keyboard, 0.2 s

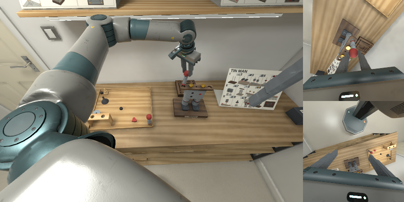R 296 219 144, -18 98 8, -92 -20 35, 128. L 214 447 581, 27 94 21, -62 0 78, 34. Base. Head 36 51. Camera 1579, 0 78 63, 100 0 0

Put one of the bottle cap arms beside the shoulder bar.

L> f8 x9
